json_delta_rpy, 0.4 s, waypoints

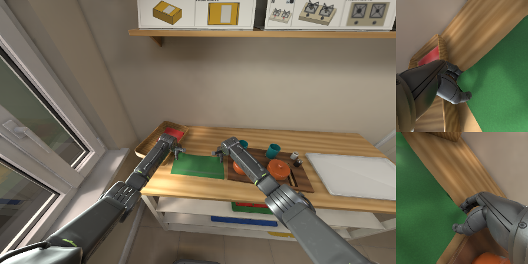R 622 -92 881, -17 -3 -99, 97 17 -17, 27, tips 13 20 104, 20 59 105, 5 59 105, -9 34 55, -18 33 50. L 629 161 881, -17 2 -98, -98 10 17, 27, tips 13 -19 104, 20 -59 105, 5 -59 105, -8 -34 55, -18 -33 50. Base. Head 4 42. Camera 139 6 1529, 74 5 -67, 7 -100 0

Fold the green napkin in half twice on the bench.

{"right": {"position": {"x": -1.0, "y": 1.5, "z": 45.0}, "rotation": {"roll": 1.0, "pitch": -5.4, "yaw": -0.2}, "thumb": {"thumb_x": 0.0, "thumb_y": -0.4, "thumb_z": -0.3}, "index": {"index_x": 0.0, "index_y": 0.2, "index_z": 0.2}, "middle": {"middle_x": 0.5, "middle_y": 0.4, "middle_z": -0.1}, "ring": {"ring_x": 0.0, "ring_y": 0.1, "ring_z": -0.6}, "little": {"little_x": 0.9, "little_y": 0.2, "little_z": -0.8}}, "left": {"position": {"x": 3.0, "y": -1.8, "z": 46.5}, "rotation": {"roll": -0.6, "pitch": -5.6, "yaw": 0.0}, "thumb": {"thumb_x": 0.0, "thumb_y": 0.2, "thumb_z": -0.1}, "index": {"index_x": 0.0, "index_y": 0.1, "index_z": 0.0}, "middle": {"middle_x": 0.0, "middle_y": -0.9, "middle_z": -0.1}, "ring": {"ring_x": 0.0, "ring_y": 0.0, "ring_z": -0.4}, "little": {"little_x": 0.4, "little_y": -0.1, "little_z": -0.6}}}
